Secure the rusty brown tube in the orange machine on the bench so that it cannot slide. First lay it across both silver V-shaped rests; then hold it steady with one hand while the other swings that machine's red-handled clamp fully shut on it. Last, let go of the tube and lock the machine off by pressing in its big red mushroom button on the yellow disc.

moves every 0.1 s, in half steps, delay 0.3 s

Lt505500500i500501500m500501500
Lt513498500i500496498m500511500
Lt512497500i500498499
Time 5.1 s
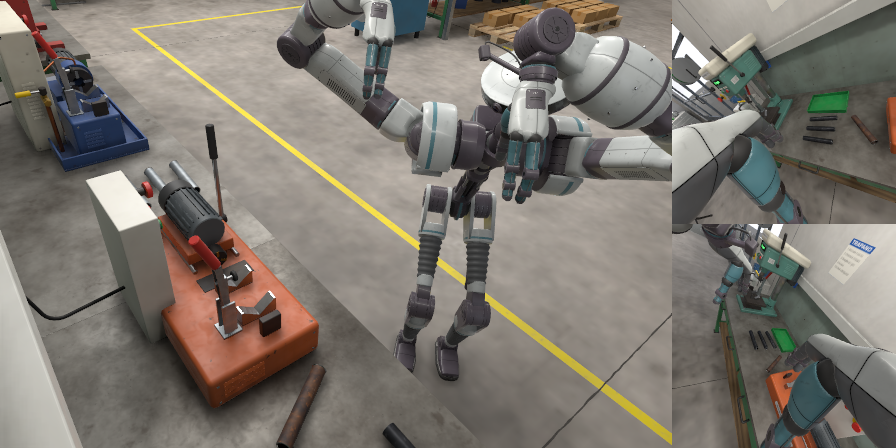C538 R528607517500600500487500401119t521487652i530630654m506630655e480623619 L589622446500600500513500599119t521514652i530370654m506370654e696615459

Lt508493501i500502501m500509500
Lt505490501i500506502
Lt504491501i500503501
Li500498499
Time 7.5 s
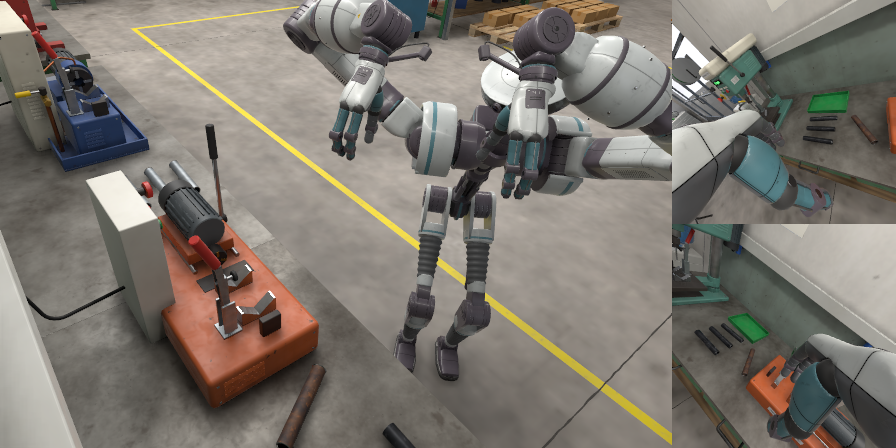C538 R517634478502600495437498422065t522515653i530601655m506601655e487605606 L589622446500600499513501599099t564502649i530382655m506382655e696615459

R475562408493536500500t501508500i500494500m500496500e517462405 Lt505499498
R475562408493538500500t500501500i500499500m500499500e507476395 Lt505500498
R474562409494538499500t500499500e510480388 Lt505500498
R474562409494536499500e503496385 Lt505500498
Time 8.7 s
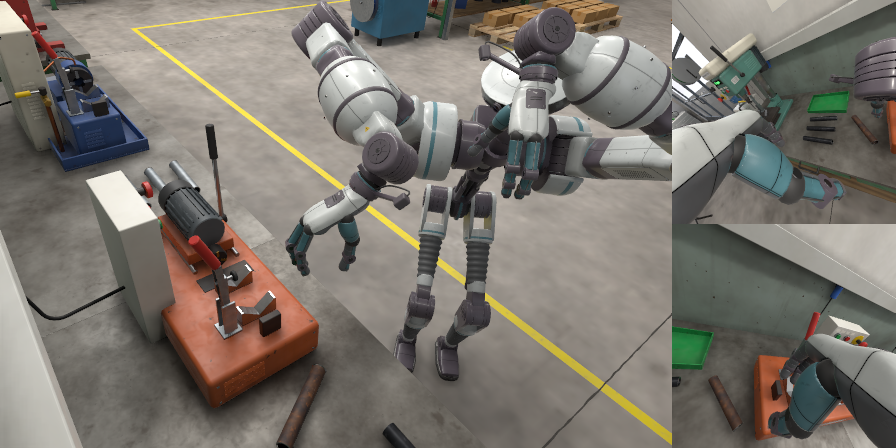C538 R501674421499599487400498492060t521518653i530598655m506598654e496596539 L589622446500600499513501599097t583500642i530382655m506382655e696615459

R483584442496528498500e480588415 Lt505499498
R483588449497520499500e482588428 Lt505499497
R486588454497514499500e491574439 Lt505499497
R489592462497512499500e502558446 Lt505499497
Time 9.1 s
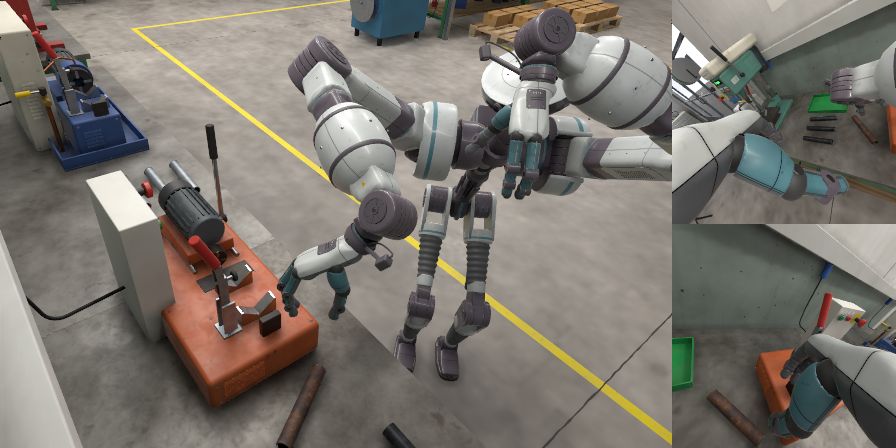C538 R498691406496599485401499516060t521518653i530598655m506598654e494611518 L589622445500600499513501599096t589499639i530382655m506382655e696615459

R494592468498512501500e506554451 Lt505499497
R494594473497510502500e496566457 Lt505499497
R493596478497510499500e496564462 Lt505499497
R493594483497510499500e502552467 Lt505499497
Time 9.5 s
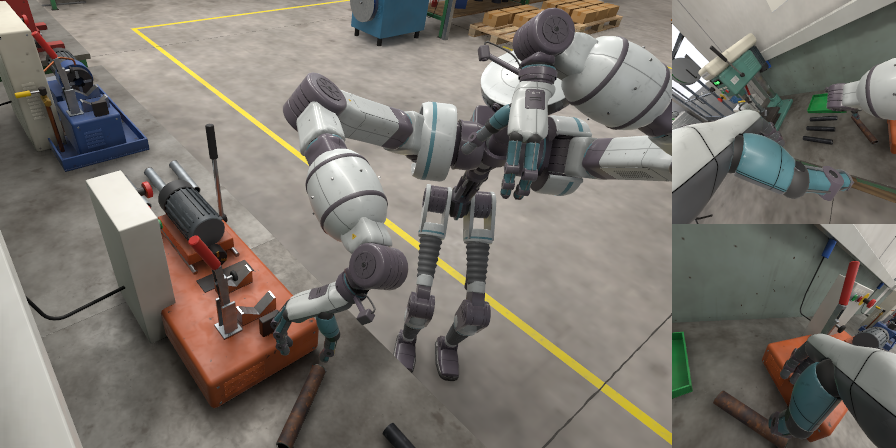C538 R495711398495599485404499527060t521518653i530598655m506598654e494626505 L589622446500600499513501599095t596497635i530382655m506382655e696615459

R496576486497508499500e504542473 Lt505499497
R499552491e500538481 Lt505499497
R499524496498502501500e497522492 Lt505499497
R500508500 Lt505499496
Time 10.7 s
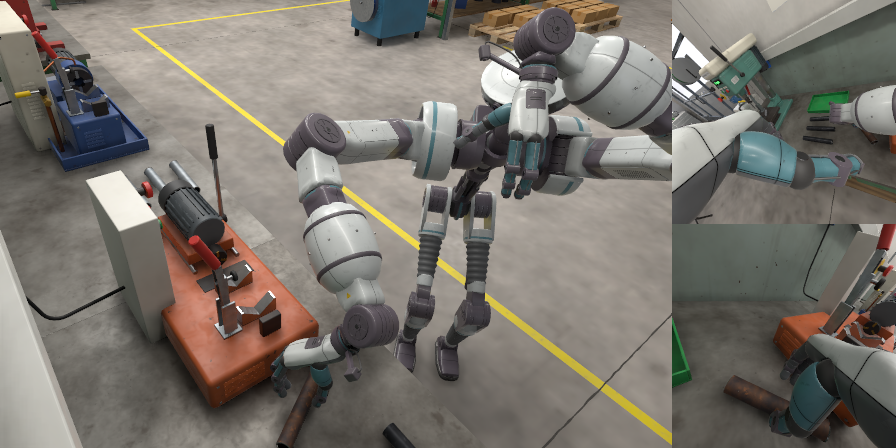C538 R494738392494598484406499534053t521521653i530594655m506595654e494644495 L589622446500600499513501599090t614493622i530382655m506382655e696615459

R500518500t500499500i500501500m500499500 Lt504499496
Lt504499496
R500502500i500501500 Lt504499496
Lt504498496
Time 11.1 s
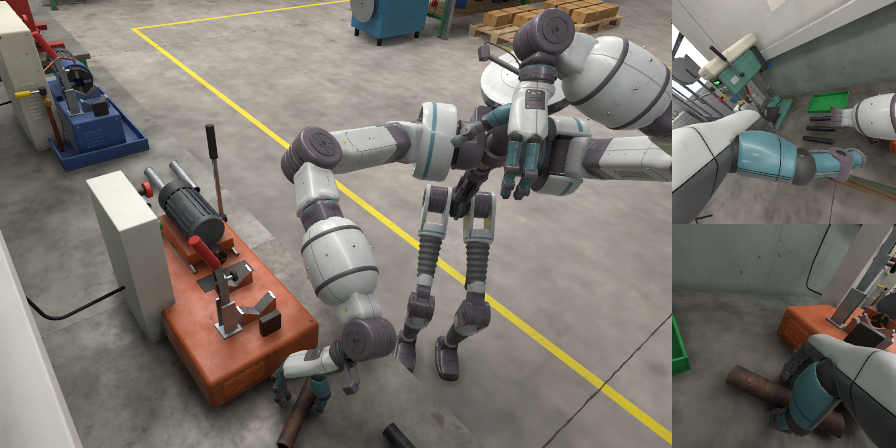C538 R494745392494598484406499534049t521523653i530592655m506594654e493649494 L589622445500600500513500599088t620490617i530382655m506382655e696615459

Lt504498496
Lt504498496
R500504500 Lt504498495
R500506500 Lt507496490
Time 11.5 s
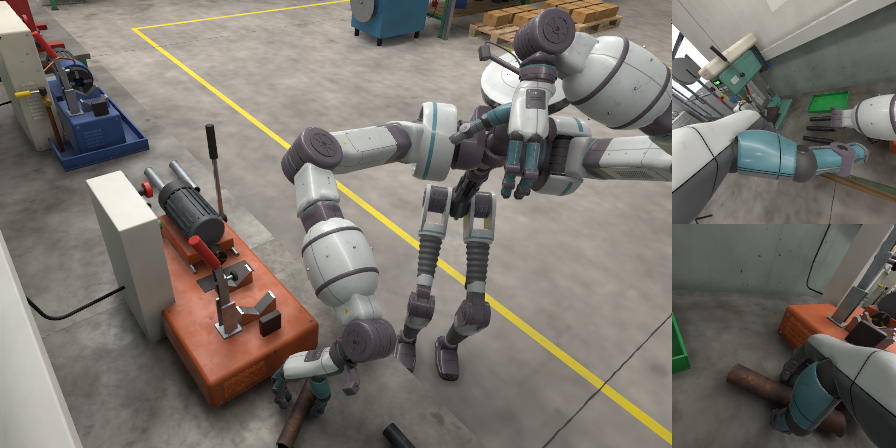C538 R494745392494598484406499534050t521523653i530593655m506593654e493649494 L589622446500600500513500599086t625489612i530382655m506382655e696615459

R500500500 Lt509494487
Lt509494486
Lt508494488
Lt506495490
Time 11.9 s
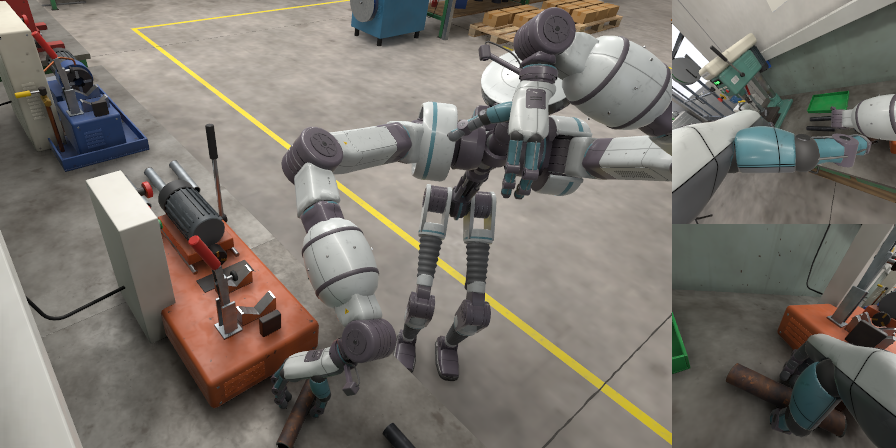C538 R494745392493598484406499534050t521523653i530593655m506593654e493650494 L589622446500600500513501599081t633484601i530382655m506382655e696615459

Lt505496491
Rm500500501 Lt504496492
Rt500501500i500498500 Lt503497494
Rt500504500i500495500m500496500 Lt502497495
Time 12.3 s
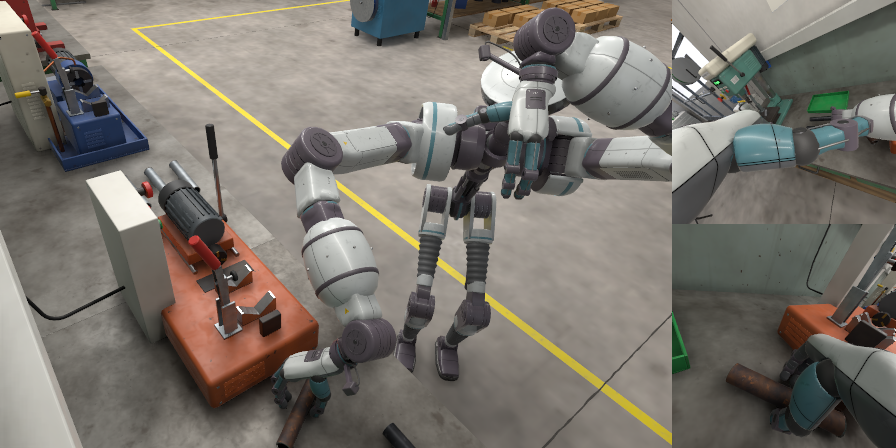C538 R494745392493598484406499534050t521523653i530593655m506593654e493649494 L589622446500600500513500599074t642477587i530382655m506382655e696615459

Rt500508500i500492500m500493500 Lt502498495
Rt500510500i500490500m500490500 Lt502498496
Rt500503500i500489500m500489500 Lt501499497
Rt500497500i500489500m500489500 Lt501498497
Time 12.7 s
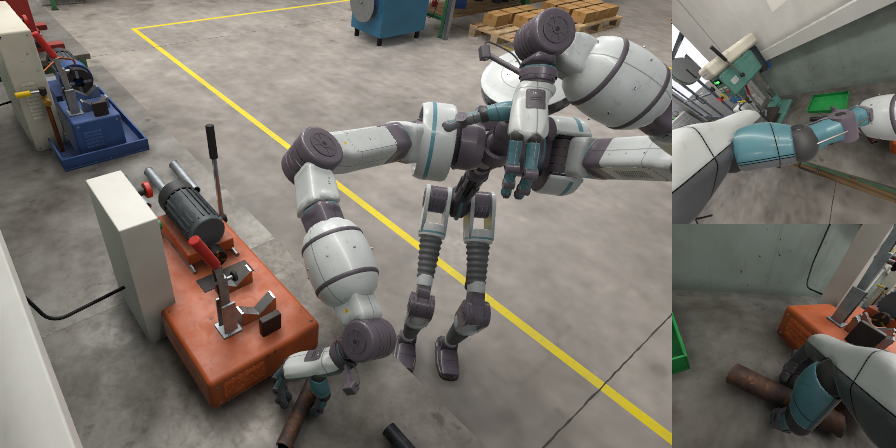C538 R494745392493598484406499534042t521526653i530588655m506590654e493649494 L589622446500600500513501599071t645473579i530382655m506382655e696615459

Rt500502499i500498499m500500499
Rt501515497i500495498m500501499 Lt501499498
Rt502526494i500491496m500497498 Lt501499498
Rt502528492i500485495m500494497 Lt501499498
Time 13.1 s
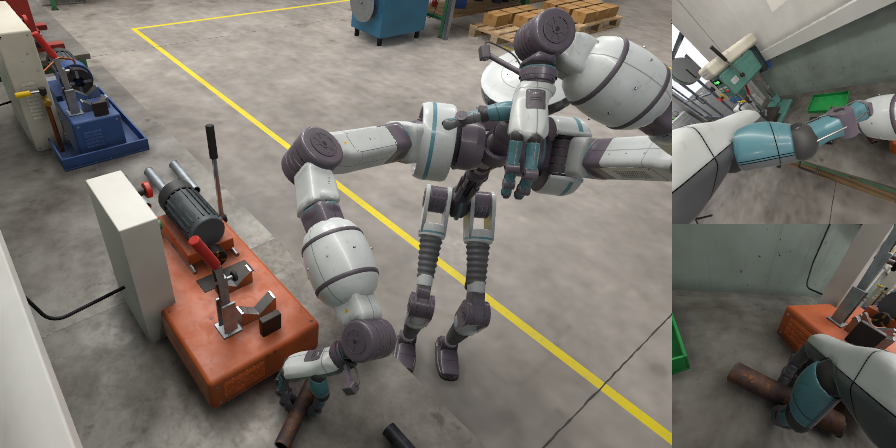C538 R494745392493598484406499534032t521527653i530579655m506579655e493649494 L589622446500600500513501599069t647471575i530382655m506382655e696615459

Rt502525493 Lt500499498
Rt502525493i499482494m500492497 Lt500499498
Lt500499498
Ri499483495 Lt500499498
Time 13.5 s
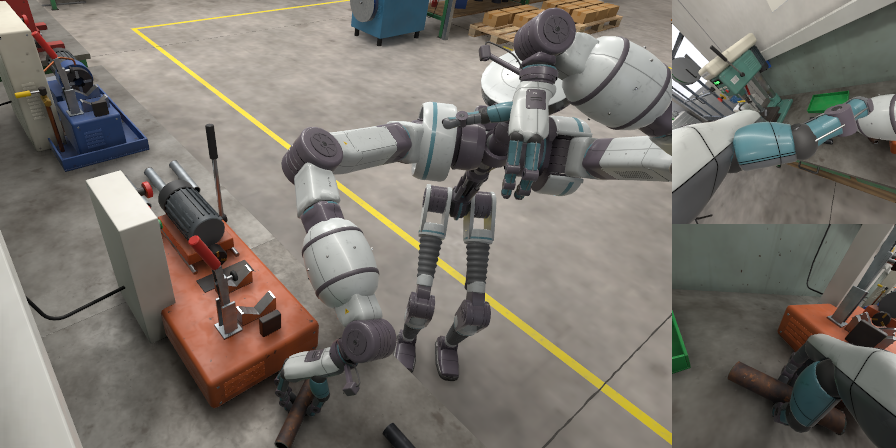C538 R494745392494598484406499534028t521532653i530581655m506581654e493650494 L589622445500600500513500599068t648470573i530382655m506382655e696615459

Lt500499498
hold
Lt500499498
R501484502 Lt501499498
R501462502
R500430500 Lt501499498
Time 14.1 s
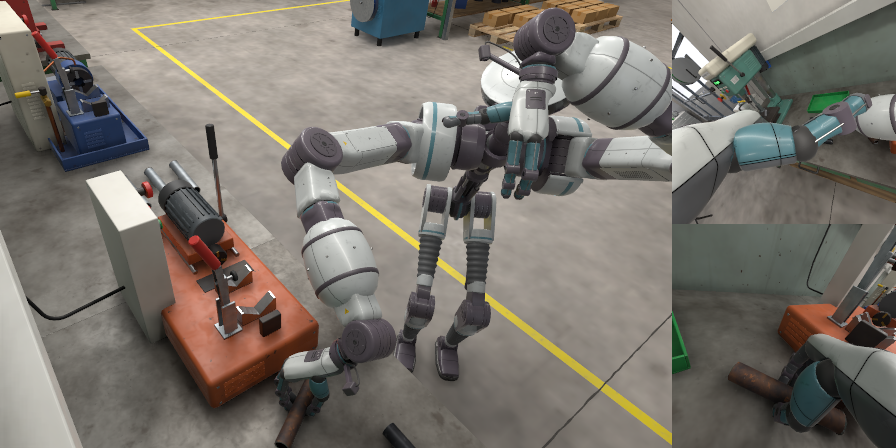C538 R494745392494598484406499534028t521532653i529580655m506581654e493649494 L589622445500600500513500599066t648469569i530382655m506382655e696615459

R500404500
R502394503 Lt500500498
R503394505 Lt500500498
R500406519499494503500 L484506498502500506500t500499498e502496503
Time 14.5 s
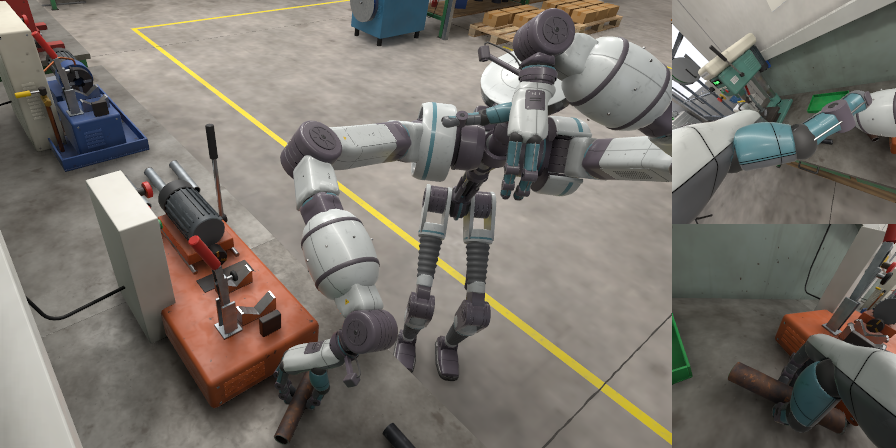C538 R494733392493598483406500534028t521532653i529581655m506581654e492644497 L588622445500600500513500599065t649468567i530382655m506382655e696615459

R499416539500486507500 L464512493504502514500e503492505
R499436563500474514500e456470575 L441518491507504524500t501498498e496510493
R496450582497462521500 L426524489508504531500
R496466596497456524500 L414530485510506537500t500499498
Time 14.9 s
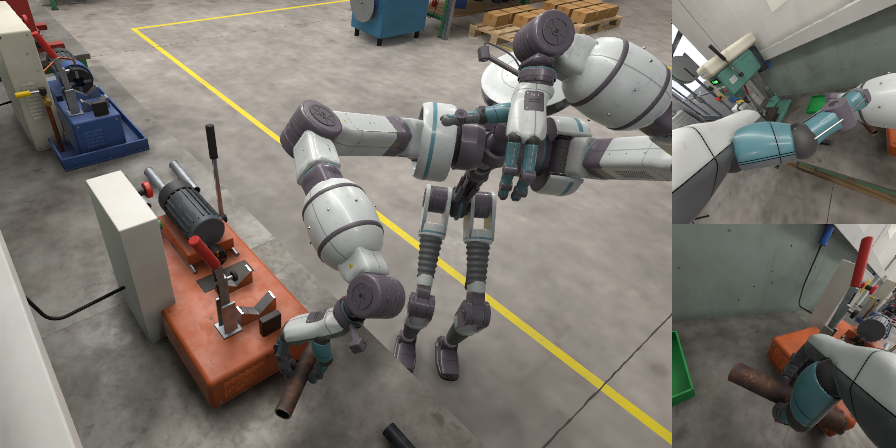C538 R494713396492598483405497530028t521532653i529581655m506581654e490634504 L585623444495600501513499599064t649467565i530382655m506382655e696614460

R497470598497456524500 L409532481511506538500t500499498
R494476600498456523500 L409534481509506539500
R487478600498456523500 L410534483509504539500t501499498
R478484591497460521500 L414532485510504537500
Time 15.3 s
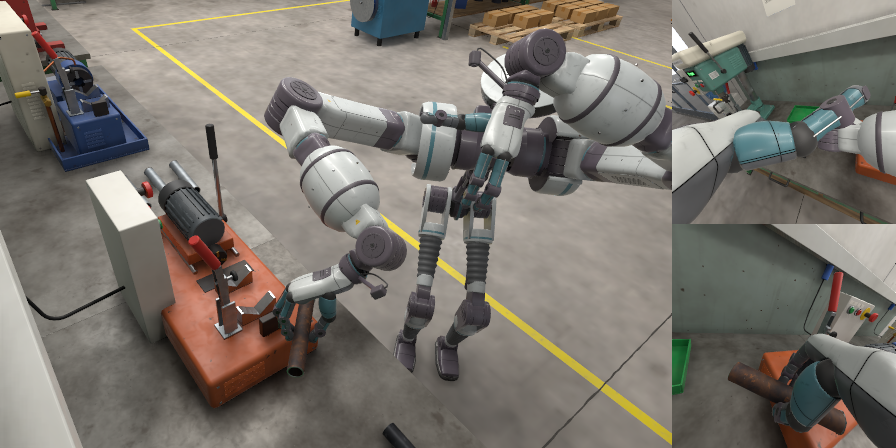C538 R492704415481595476402480500028t521532653i529580655m506581654e477631527 L566629442472596509518496598062t650465562i530382655m506382655e691624454

R470490575496464519500 L419530486509504535500t500499498
R466496561498466518500 L429528487509504532500t500499498
R464500548498470516500 L441524486509504528500
R465502538499476513500t504525493 L447520489507504524500t500499498
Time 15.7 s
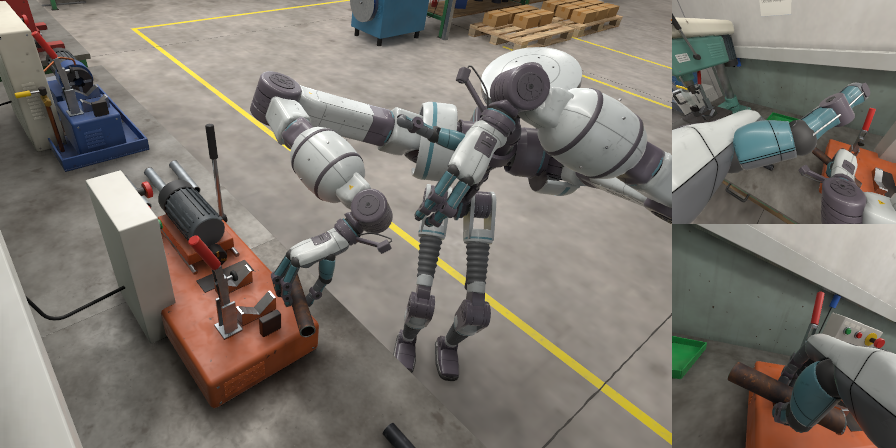C538 R487700434474591467411464472028t521532653i529580655m506581654e464643556 L547635439450585516523495597061t651464560i530382655m506382655e685637448

R464504533498478511500 L451518491505502523500
R460504531496478512500 L446522490507502524500t500499498
R450506530496478512500e511658582 L435526488507502529500t501499498
R442508529497482509500e521640575 L424530486508504531500t501499498
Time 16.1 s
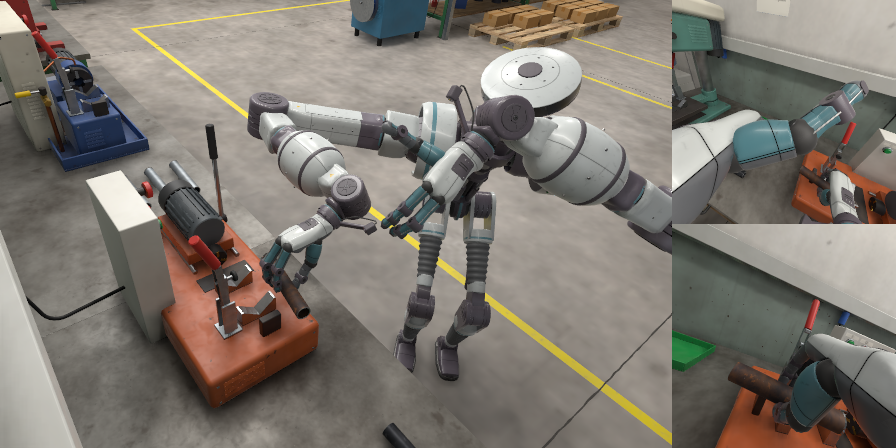C538 R479701443472587461423455455028t521532653i529580655m506581654e458670577 L534639437436574522527494596060t650463558i530382655m506382655e680648445

R434510527e524610561 L417532483509504535500t500499498
R432508521498498501500e520574544 L410536483510504537500
R438508515 L407538482511504538500t500499498
R450508511 L414536485510504537500
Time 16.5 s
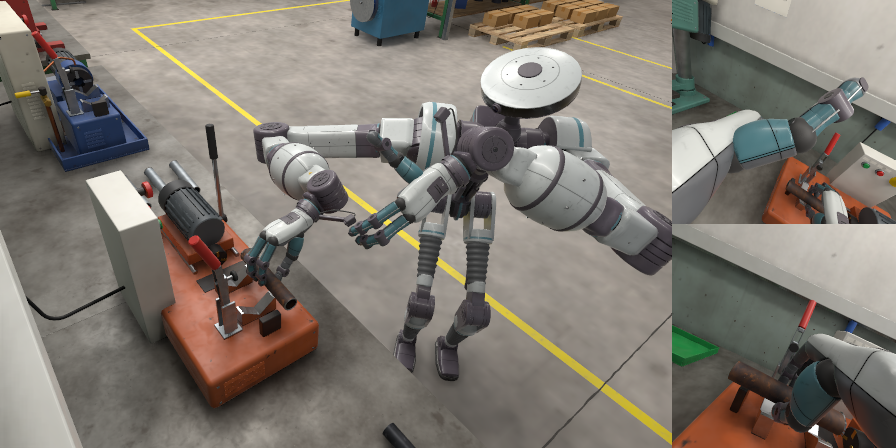C538 R467703449471585456432450447028t522532653i529580655m506581654e461699593 L518644434423557528531494595059t651462555i530382655m506382655e672663443

R473502506 L450520493507502524500t501499498
L484506498t500499498
hold
Lt500499498
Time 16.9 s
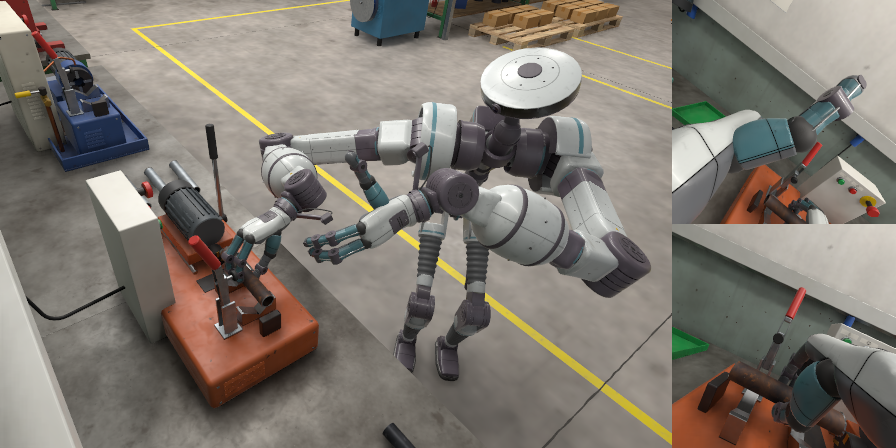C538 R456705451472585456432450447028t522532653i529580655m506581654e464707597 L501650431414537535535495593058t651461553i530382655m506382655e661679443

hold
Lt500499498
R499498498 L499502498t500499498
R502496499 Lt500499498
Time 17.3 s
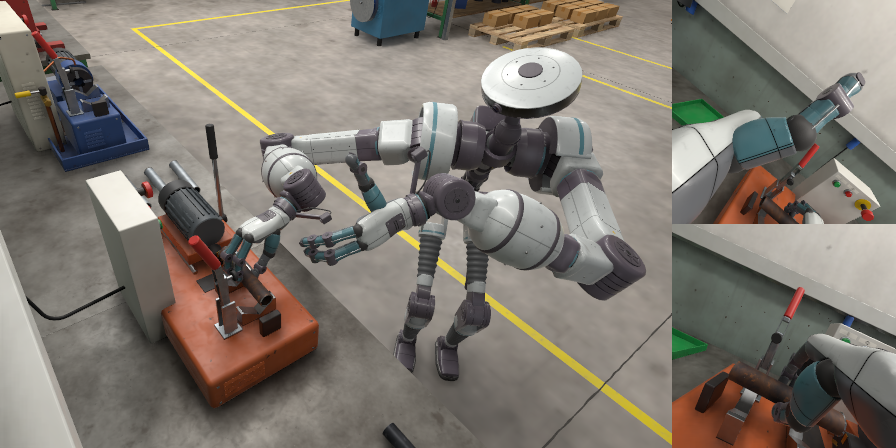C538 R456704451471585456432449447028t522532653i529580655m506581654e464707598 L501650431413536534535496594057t652460551i530382655m506382655e661680443

Lt500499498
L500500500t500499498
R500498500 Lt500499498
Lt500499498
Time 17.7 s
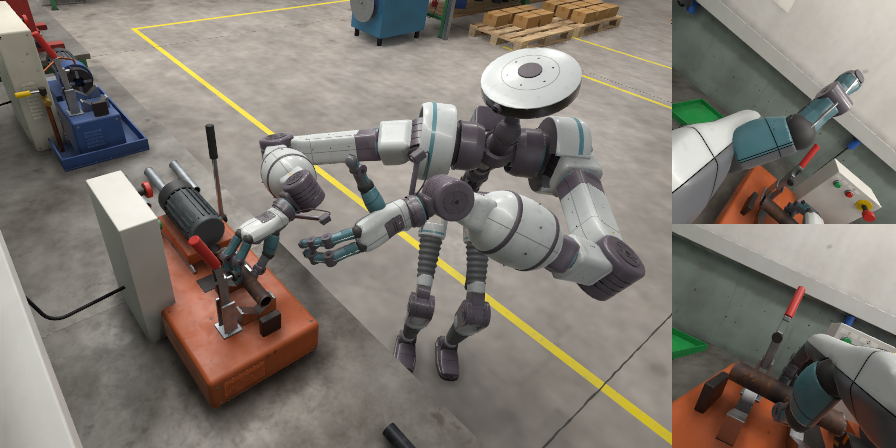C538 R456704451471585456432449447028t522532653i529580655m506581654e464707597 L501650431413535534535496594055t651458548i530382655m506382655e661680443

R501506502 L490504499501502504500t500499498
R499522503501500502500 L471510495503502512500
R497536502 L443520490507502522500e465528509
R496542501501500502500 L422528487508504531500t500499499e461508509
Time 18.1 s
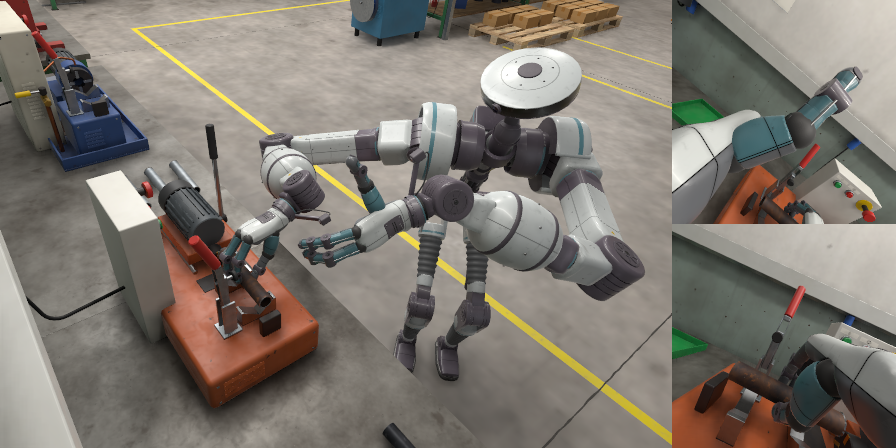C538 R456705451471585456432449447028t522532653i529580655m506581654e464707597 L500650431413534535536496593054t651457546i530382655m506382655e660681443

R498536501 L411532485509504535500e451504513
R501524502 L408534484510504537500e434514520
R503514501 L410536487510504529500e423510525
R503512501 L413536488507502517500e421494528
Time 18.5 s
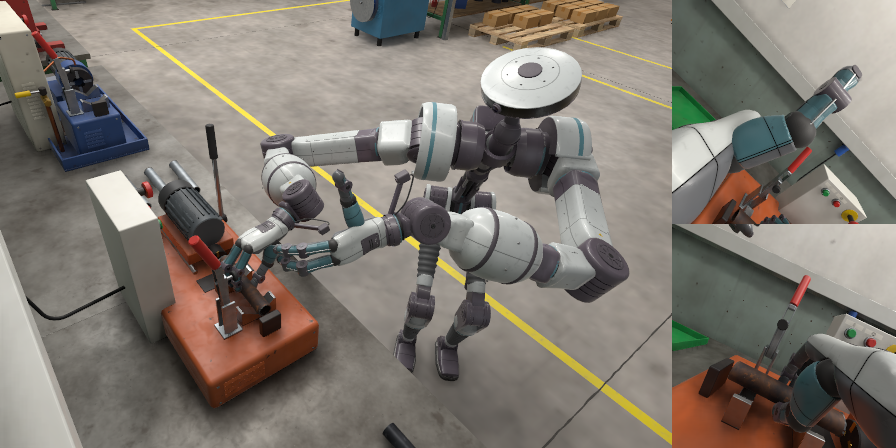C538 R455714451470585457432449447028t522532653i529580655m506581654e465709599 L484655428409515539539498592053t651456545i530382655m506382655e652683446

R501512502 L416536488e416484532
L417540490499498503500e414486537
Rt502523494i500481494m501490497 L425538492e420490538
L435532492
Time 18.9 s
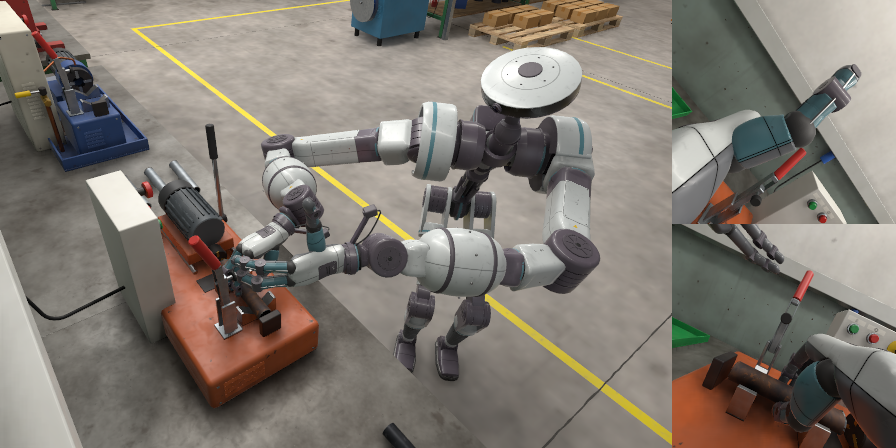C538 R455716451470585456433448447028t521533653i529582655m506582654e465710600 L466662425409500542542500591053t651456545i530382655m506382655e635680451

L458520494
L481508496
hold
R503508501502500499500
